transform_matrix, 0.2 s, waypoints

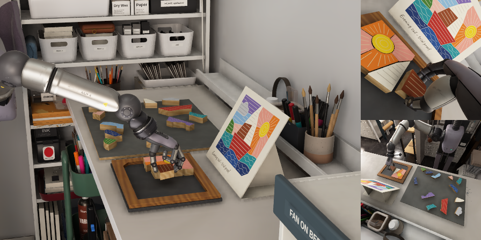R 491 -501 52, 0 -2 -100, 99 -13 0, 38, tips 12 13 104, 20 64 105, 5 63 105, -9 36 46. Base. Camera 120 -1895 675, 27 91 -32, 96 -28 0
matrix: 0.129 0.992 0.000 0.491 0.992 -0.129 -0.015 -0.501 -0.015 0.002 -1.000 0.052; gripper: 0.038; thumb: 0.012 0.013 0.104; index: 0.020 0.064 0.105; middle: 0.005 0.063 0.105; ring: -0.009 0.036 0.046
base: 0.000 0.000 0.000

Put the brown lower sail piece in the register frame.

matrix: 0.130 0.992 0.000 0.491 0.991 -0.130 -0.012 -0.501 -0.012 0.001 -1.000 0.043; gripper: 0.023; thumb: 0.013 0.025 0.103; index: 0.019 0.057 0.105; middle: 0.006 0.058 0.104; ring: -0.009 0.036 0.047
